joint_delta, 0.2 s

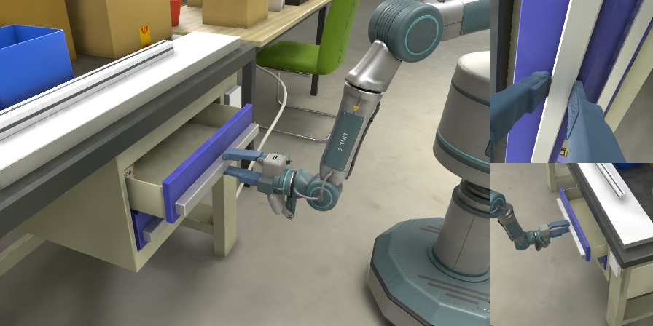R joints 49 91 75 -139 80 81, 379 -655 12, 0 -100 0, 0 0 -100, 30. Torso joints 80. Camera 1140 -294 535, -79 -33 -52, -39 92 1

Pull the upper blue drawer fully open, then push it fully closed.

R467485569528544532472
